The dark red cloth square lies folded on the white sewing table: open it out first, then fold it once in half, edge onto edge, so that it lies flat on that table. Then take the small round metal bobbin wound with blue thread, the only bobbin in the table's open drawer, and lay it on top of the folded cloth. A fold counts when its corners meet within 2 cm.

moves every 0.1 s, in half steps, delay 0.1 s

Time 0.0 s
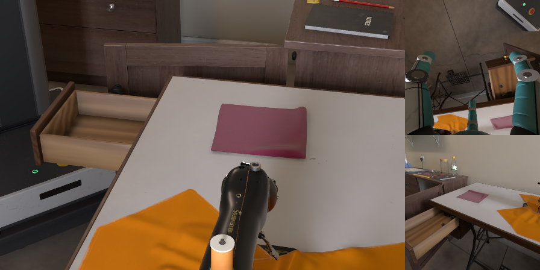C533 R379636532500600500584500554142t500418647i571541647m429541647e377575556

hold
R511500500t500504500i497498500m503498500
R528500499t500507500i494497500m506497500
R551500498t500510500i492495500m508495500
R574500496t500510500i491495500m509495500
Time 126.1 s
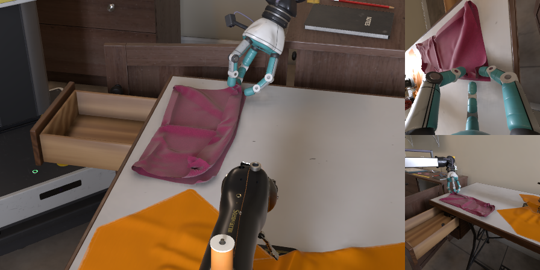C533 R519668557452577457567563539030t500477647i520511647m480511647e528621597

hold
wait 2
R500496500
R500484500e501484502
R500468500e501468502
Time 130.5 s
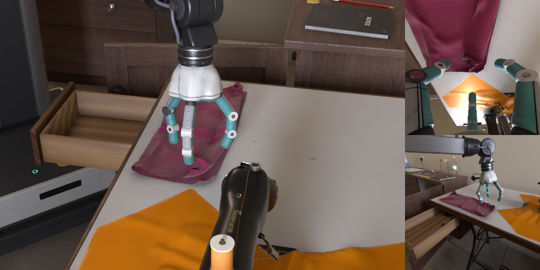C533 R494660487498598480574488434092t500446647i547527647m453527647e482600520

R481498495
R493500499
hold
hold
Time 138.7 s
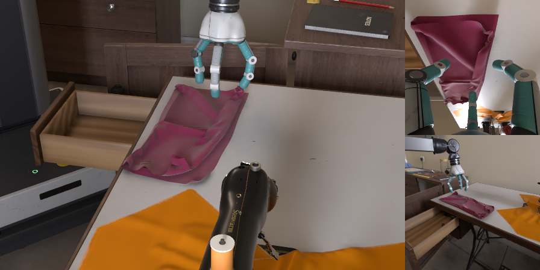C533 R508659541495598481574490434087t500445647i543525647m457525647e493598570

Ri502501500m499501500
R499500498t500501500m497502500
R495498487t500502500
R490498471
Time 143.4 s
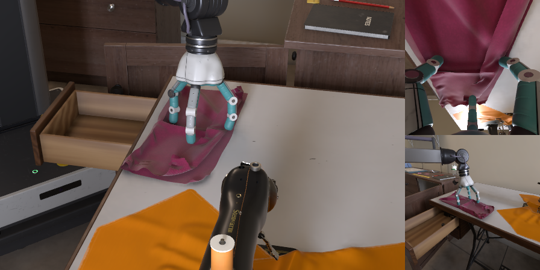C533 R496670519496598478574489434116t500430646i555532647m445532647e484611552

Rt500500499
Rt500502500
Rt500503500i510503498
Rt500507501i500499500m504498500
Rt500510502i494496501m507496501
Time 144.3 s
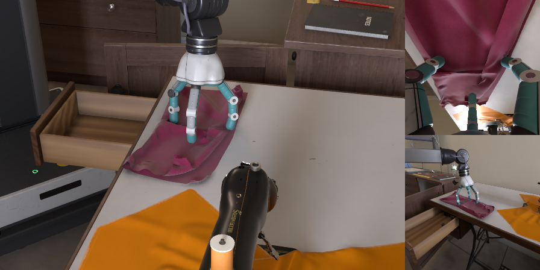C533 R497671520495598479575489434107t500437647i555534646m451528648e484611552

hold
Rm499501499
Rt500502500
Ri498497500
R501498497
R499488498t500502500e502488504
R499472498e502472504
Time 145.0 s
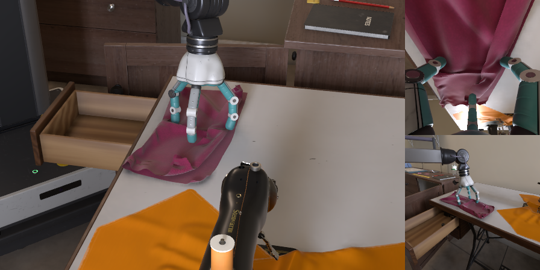C533 R497670519495598478574489434106t500438647i555532646m450529647e484611552

R500462500i499499500m497502500e501462502
R500466500t500496500i502501500m494503500e501466502
R500480500e501480502
hold
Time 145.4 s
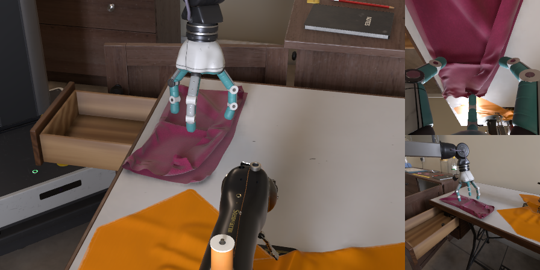C533 R497663519495597478575489434110t500437647i554531646m446531647e485604552

hold
R500502500
hold
Rt500504500i499499500m501500500
R499502498503508497500t500508500i496498500m504498500
R500504494507518495500t500510500i493496500m507496500
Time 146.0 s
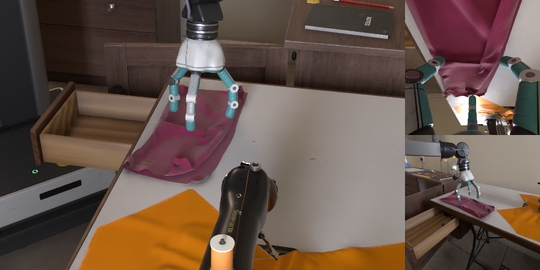C533 R497663519495597478575489434112t500436647i555532646m444532647e485603552

R498506486512532493500t500509500i491495500m509495500
R499506483517542489500t500506500i495497500m504498500
R499506481517546489500i495497500m504498500
R499504481518544491500t500495500m504498500
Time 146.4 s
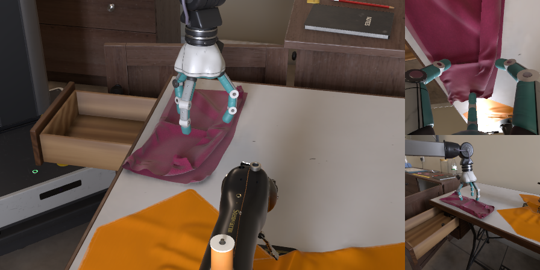C533 R497665517497599489554492416092t500448647i547527646m452528647e483603542

R500502485517536493500i499500500m501500500
R500502489512528497500t500499500i499500500m502499500
R498500494506516500500t500501500m500499500
Rt500505500i495497500m505497500
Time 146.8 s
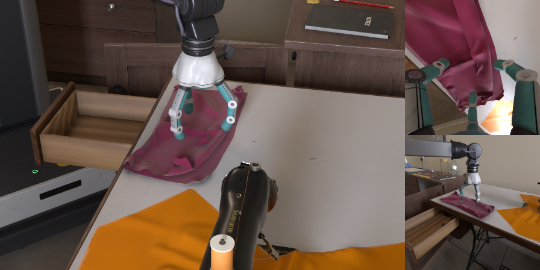C533 R497665514499600499533499406092t500444647i545526646m454527647e483603535

Rt500501500i500499500m501500500
Rm501500500
R502500499t500502500i502501500m499501500
R502506499t500502500m499500500e500506500
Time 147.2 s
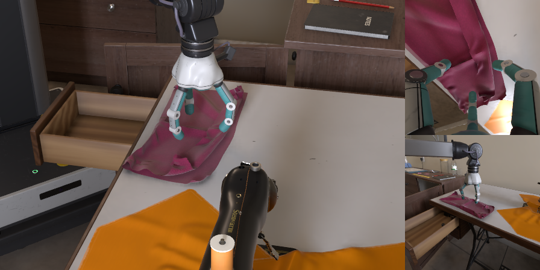C533 R496665514499600500531500405087t500446647i544525646m457525647e483604534

R500518500e500518500
R500528500e498528501
R500526500e498526501
hold
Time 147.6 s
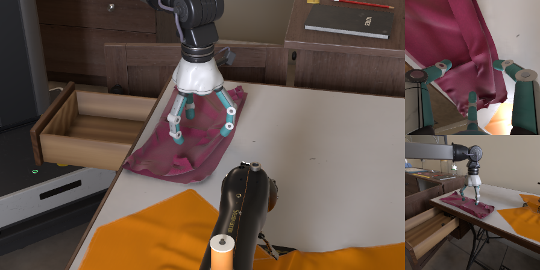C533 R497669514499600500531500405086t500448647i544525646m456525647e483608534

hold
hold
hold
hold
hold
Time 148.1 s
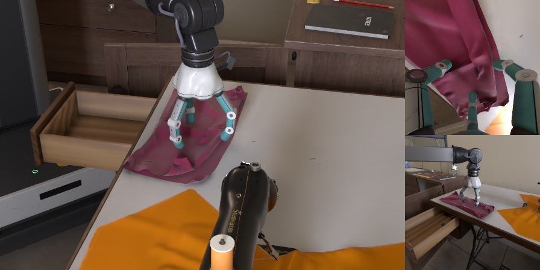C533 R497670514499600500531500405086t500448647i544525646m456525647e483608534

R500502500
R500504500
R500506500
R500506500
R500508500
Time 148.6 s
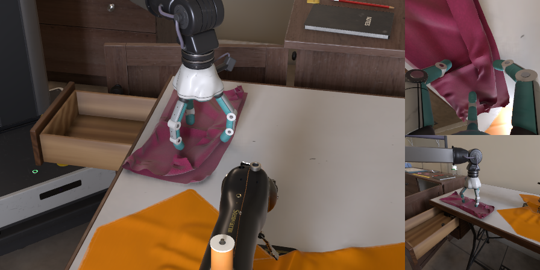C533 R497671514499600500531500405086t500448647i544525646m456525647e483610534

R500508500
R500510500
R500508500
R500500500e500498500
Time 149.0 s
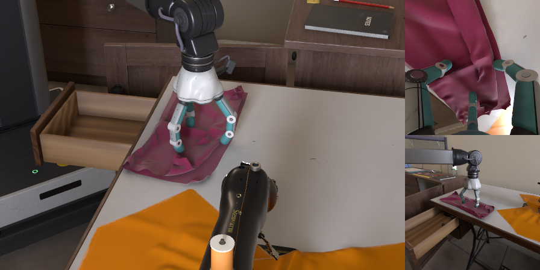C533 R497672514499600499531500405087t500449646i545527646m456526646e483611534

hold
Ri500499501m499499501
R500500500
hold
R497500499t500497500i502501500m497501500
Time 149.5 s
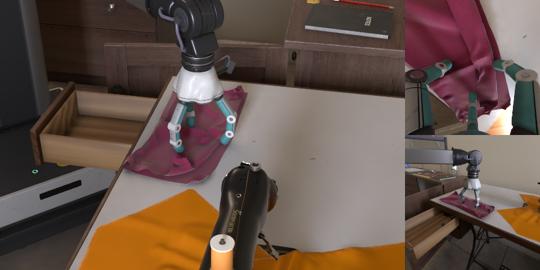C533 R497672514499600499531500405087t500448647i544526647m456525647e483611534

R492500501t500493500i506503500m493504500
R488500503t500488500i511506500m489506500
R486500502t500485499i514507500m485508499
R486500502t500484498i516509499m484509498
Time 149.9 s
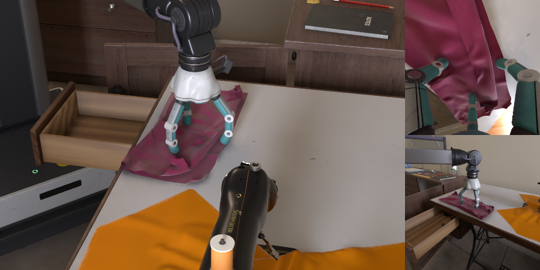C533 R494672514499600499531500405108t500437647i553530647m446531647e481611535

R488500503t500488499i517510498m483509498
R491500504t500496500m495503500
R492498501t500501501i500501500m502499501
R494500500i495497501
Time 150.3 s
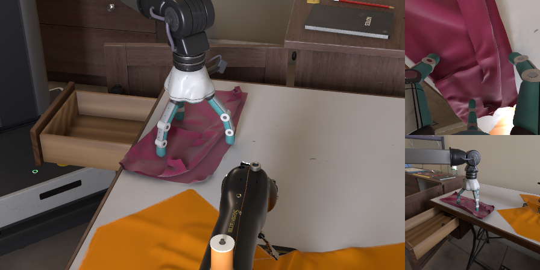C533 R492672515499600500531500405135t500427646i568539645m435537646e479611535

R496500502i494497502
Ri498499500
Rt500504501i495497501m505497501
Rt500505502i494496502m507496502
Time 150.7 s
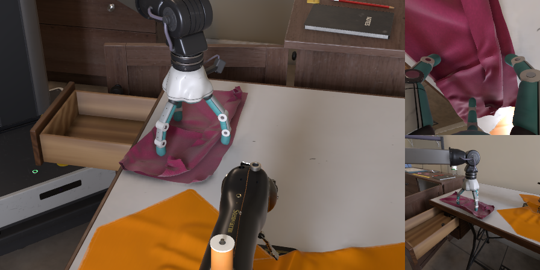C533 R492672515499600500531500405128t500428646i563536647m437536647e478611535

Rt500505501
R500502500i497498501
R500502500t500502500
Rt500502500i497498500m503499500
Ri496498500m503498500
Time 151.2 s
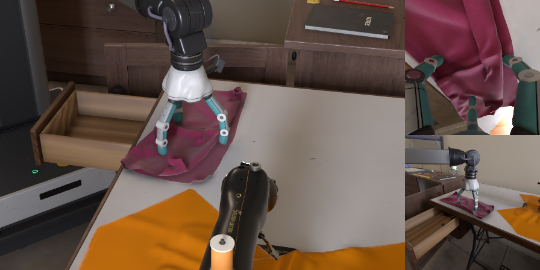C533 R492672515499600500531500405119t500432647i559534647m442533647e478611535

Rt500503500i496497500m504498500
Rt500504500
R503500501
R512500514
R520500528t500501500i498499500m502499500
R523500536m501499500
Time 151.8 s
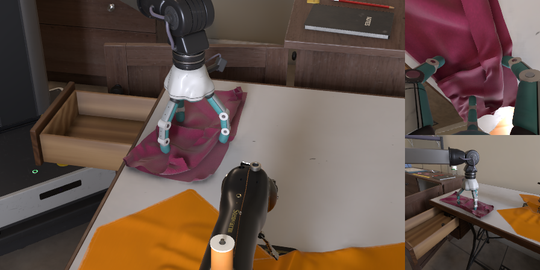C533 R494672518499600500531500405114t500435647i557533647m444533647e480611538

R521500530
R511500517
R505500507t500501500
hold
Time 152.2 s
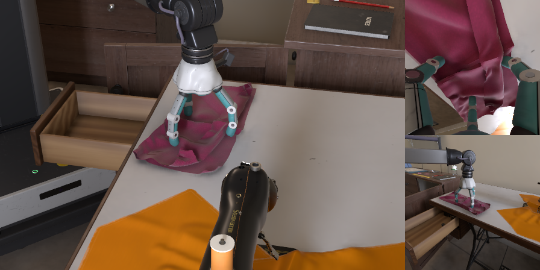C533 R496672522499600499531500405114t500435647i556533647m444532647e482611542

hold
R500498500
R500488500e502488499
R500472500e502472499
R500456500t500497500i502501500m498501500e502460499
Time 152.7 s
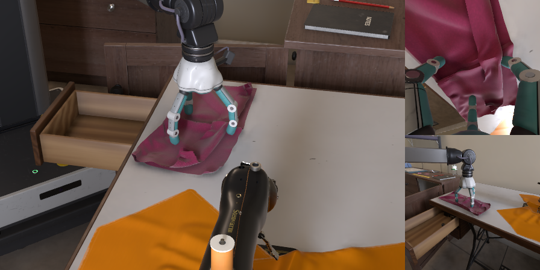C533 R497671522499600500531500405113t500436647i556533647m444532647e482610542

R500452500t500494500i505503500m495503500e502456499
R500514500i506503500m494503500e500490500
Rt500495500i504502500e500532500
hold
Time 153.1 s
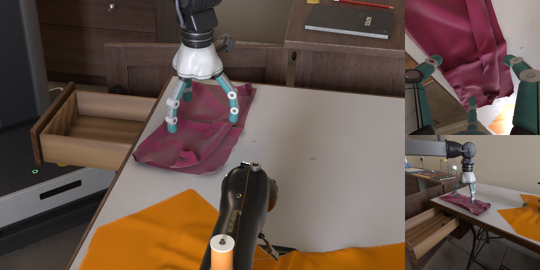C533 R496666522499600500531500405124t500430647i561536647m439535647e482603542

hold
hold
R500498500t500501500
R500488500e500488500
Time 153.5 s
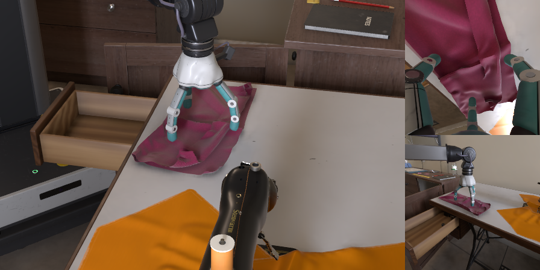C533 R497669522499600500531500405127t500428647i562536647m438535647e482607542

R500472500e500474500
R500460500e500462500
R500462500e500462500
R500472500e500472500
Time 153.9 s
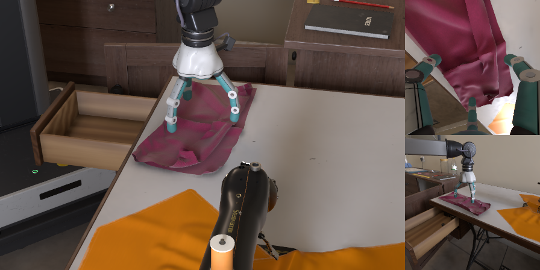C533 R497662522499600500531500405127t500429647i562536647m438535647e482600542

hold
hold
hold
hold
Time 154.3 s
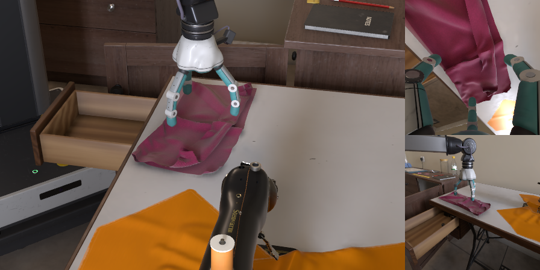C533 R497660522499600500531500405127t500429647i562536647m438535647e482599542

R496500495500490500500
R492500490500478500500t500504500i497498500m502499500
R489500483500466500500t500507500i494496500m505497500
R487500479500458500500t500510500i492495500m508496500
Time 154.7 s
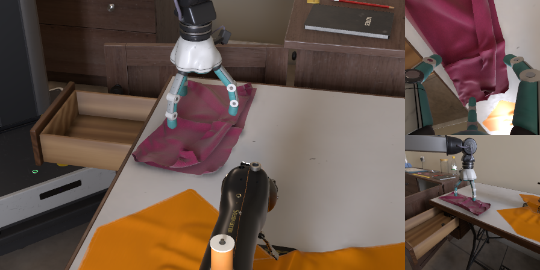C533 R495660520499600500545500411120t500433647i559534647m440534647e481599540

R484500476500452500500t500509500i491495500m509495500
R481500475500450500500t500507500i490495500m509495500
R481500475500450500500t500505500i490494500m509495500
R484500476500452500500t500505500i490494500m509495500
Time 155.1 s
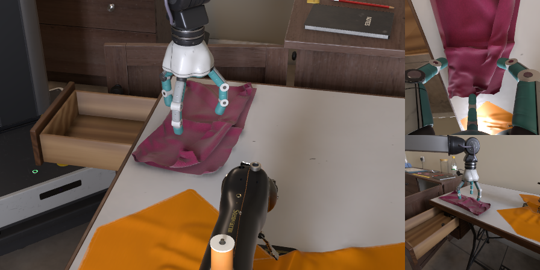C533 R491660515500600500574500433097t500442647i548528647m451528647e478599535

R485500478500452500500t500506500i490494500m509495500
R484500476500450500500t500507500i490494500m510495500
R483500475500450500500t500508500i490494500m510494500
R484500476500450500500t500508500i490494500m510494500
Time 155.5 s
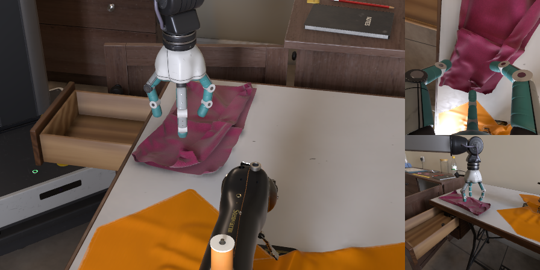C533 R488660510500600500593500464073t500451647i536521647m462522647e475599530

R485500478500452500500t500509500i490494500m510494500
R484500476500452500500t500509500i490494500m510494500
R483500475500450500500t500510500i490494500m510494500
R484500476498450501500t500511500i490494500m510494500
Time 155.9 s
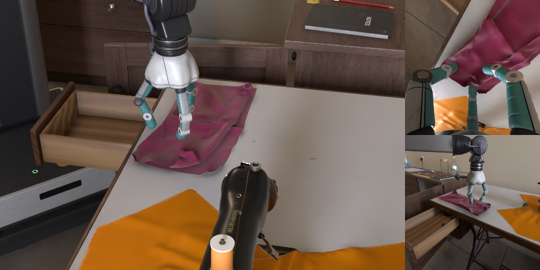C533 R484660505500600500600500500047t500462647i524514647m474515647e471599525

R484500476498450501500t500511500i490494500m510494500
R484500476501452502500t500511500i494497499m510494499
R484500476501452502500t500511500i494497499m506497499
R485500478500454500500t500511500m505497500
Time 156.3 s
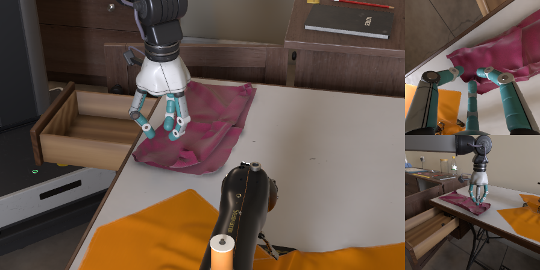C533 R481660500500600500595500532025t500475647i515509647m484509647e469599522

R487498484499464498500t500504499i498499499m502499499
R491500489500476500500t500503498i494496497m507496497
R496500495500486500500t500502500i500500501m501500500
Rt500503501i501500501
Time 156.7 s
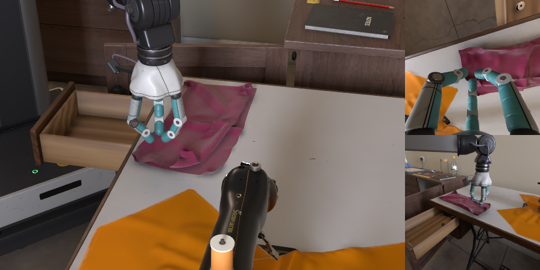C533 R479660497500600500584500554012t500482646i510506645m490506645e467599518

Rt500503501m498501501
Rt500502499i497499499m502498499
R502500499t500501500i500501500m499500500
R502508499t500501500e502508499
R500520500i501501501e502522499
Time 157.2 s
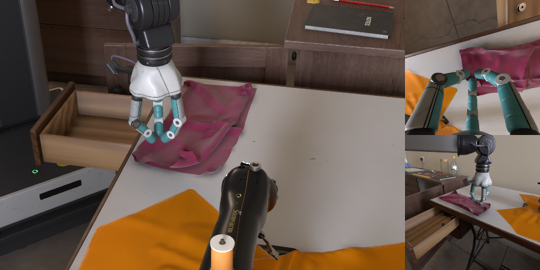C533 R479661497500600500584500555011t500486646i511507646m489506646e467599518

R500528500e500528500
R500522500e500522500
hold
hold
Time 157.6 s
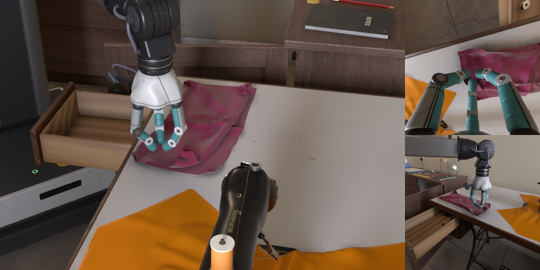C533 R479665497500600500584500555012t500486646i512507647m488507646e467604518

hold
hold
hold
R500508500e500508500
R500520500e500520500
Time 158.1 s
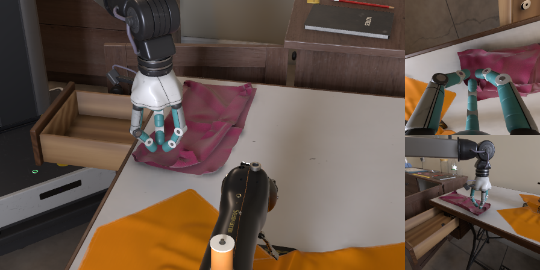C533 R479665497500600500584500555012t500486646i512507647m488507646e467604518

R500526500e500526500
R500520500e500520500
hold
hold
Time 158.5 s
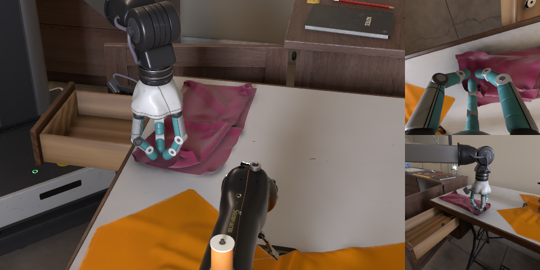C533 R479670497500600500584500555012t500486646i512507647m488507646e467608518

hold
hold
R500502500
R500504500
R500506500
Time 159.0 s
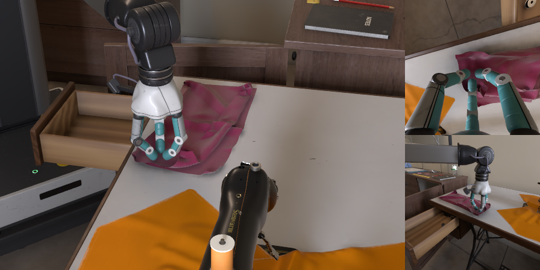C533 R479670497500600500584500555012t500486646i512507647m488507646e467608518

R500506500
R500508500
R500510500
R500510500
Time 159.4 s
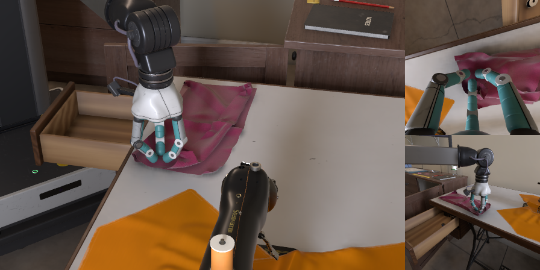C533 R479672497500600500584500555012t500486646i512507647m488507646e467610518

R500508500
R500500500i501500500
Rt500499501i502500501m500501501
hold
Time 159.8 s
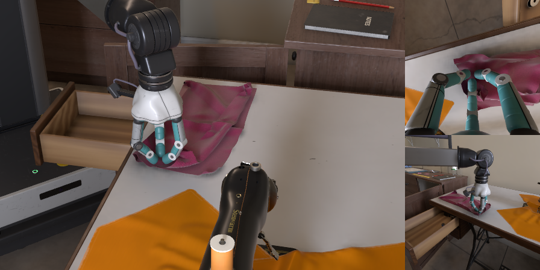C533 R479672497500600500584500555010t500487646i511507646m488507646e467611518

Ri502500501
Rt500499501
Rm499501500
hold
Rm497502502
Rm496502502
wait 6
R499500498498500494500m484510505
R499500498496500491500
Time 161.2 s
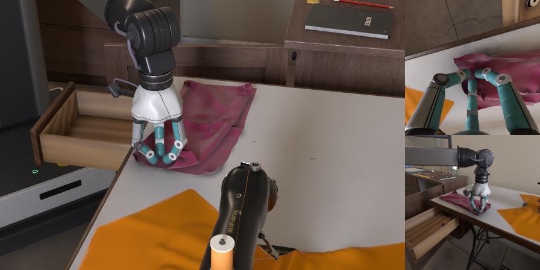C533 R479672497501600500584500555012t500487647i512507647m487507647e466611519

R500500500m484510505
R502502499499500498500m483510504
Rm483510503
R502502499500500500500m483510503
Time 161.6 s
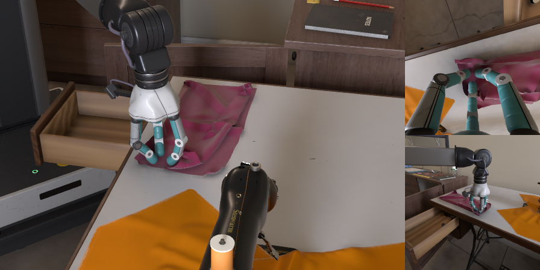C533 R479672497505600498584497555020t500486647i512507647m477513650e464611520

Rt500499500m483510502
Rm493504498
Rm483510501
Rm483510500
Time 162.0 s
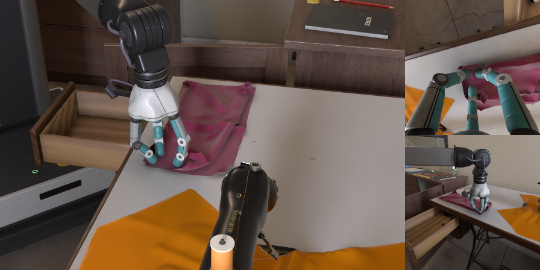C533 R479672497505600497584497555028t500486647i512507647m467519649e464611520

Rm483510500
Rm483510498
Rm483510498
Rm488507498
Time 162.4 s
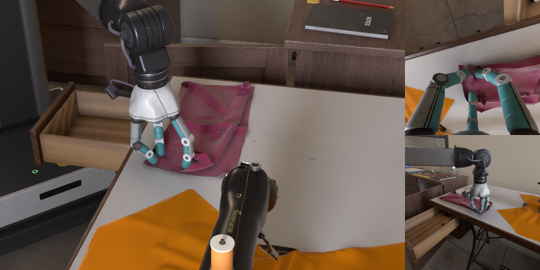C533 R479672497505600498584497555041t500486647i512507647m450528650e464611520

Rm491505499
Rm493504499
Rm494503499
Rm494503499
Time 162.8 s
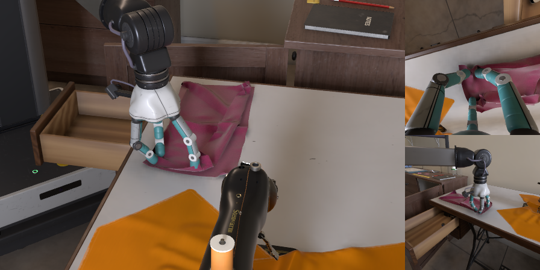C533 R479672497505600498584497555052t500486647i512507647m436537648e464611520

Rm495503499
Rm496503499
hold
hold
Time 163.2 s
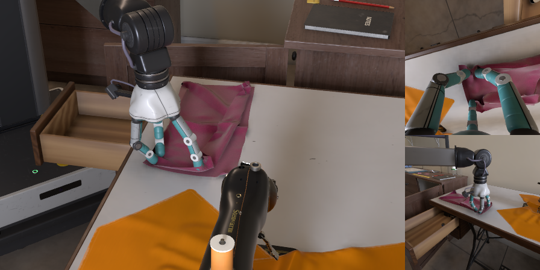C533 R479672497505600498584497555056t500486647i512507647m430540647e464611520

R501494497e500494500
R501480497e500480500
R500464500e500464500
R498454501e498458501
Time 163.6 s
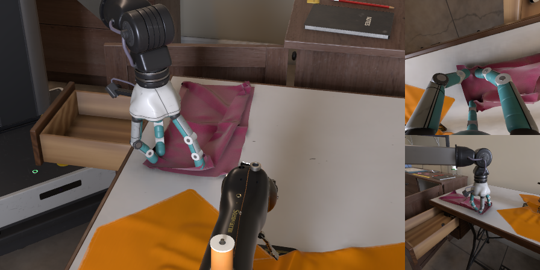C533 R479669497505600498584497555057t500486647i513507647m430541647e464607520

R500458500m499500500e500458500
R500504500e502496499
Re500522500
hold
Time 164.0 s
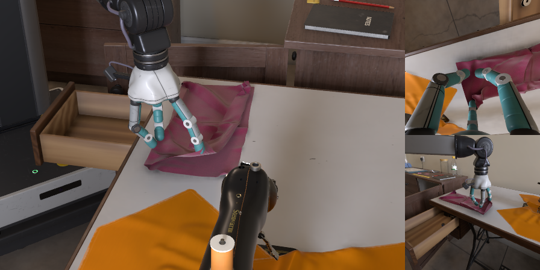C533 R479665497505600498584497555058t500486647i513507647m429541647e464604520

hold
hold
hold
R500496500
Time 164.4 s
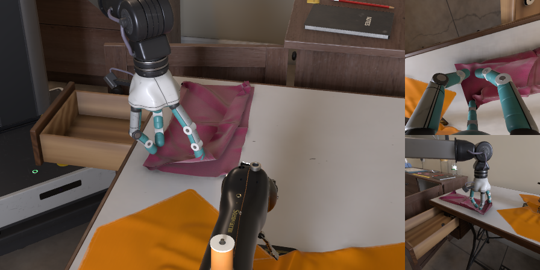C533 R479666497505600498584497555058t500486647i513507647m429541647e464605520

R500486500e500486500
R500476500e500478500
R500476500e500478500
R500488500
